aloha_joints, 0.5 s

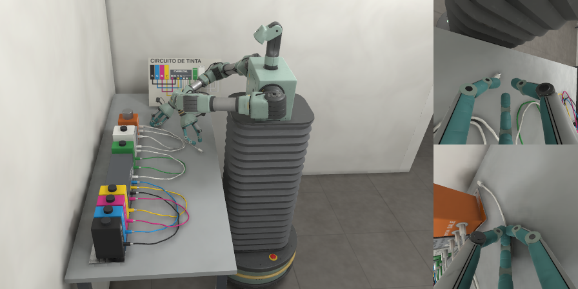R joints 42 57 -68 97 40 -34 -131, 598 -306 17, 73 26 -64, -60 -20 -77, 0, tips 0 -6 147, 6 4 147, -6 3 147. L joints 83 -16 -114 65 158 -127 75, 352 -47 68, -42 49 -77, -50 58 64, 24, tips 0 20 147, 17 -10 147, -17 -10 146. Torso joints 430. Base. Camera 462 1625 1181, -10 -82 -56, -99 9 4
[1.447, -0.283, -1.998, 1.128, 2.764, -2.209, 1.304, 0.17, 0.000, 0.020, 0.147, 0.017, -0.010, 0.147, -0.017, -0.010, 0.146, 0.741, 0.992, -1.182, 1.686, 0.703, -0.590, -2.278, 0.00, 0.000, -0.006, 0.147, 0.006, 0.004, 0.147, -0.006, 0.003, 0.147, 0.430, 0.000, 0.000, 0.000]

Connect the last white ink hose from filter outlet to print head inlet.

[1.446, -0.283, -1.998, 1.128, 2.763, -2.210, 1.303, 0.17, 0.000, 0.020, 0.146, 0.018, -0.010, 0.147, -0.018, -0.011, 0.147, 0.600, 1.125, -1.069, 1.840, 0.678, -0.762, -2.061, 0.00, 0.000, 0.004, 0.142, -0.007, -0.004, 0.140, 0.006, -0.004, 0.139, 0.430, 0.000, 0.000, 0.000]
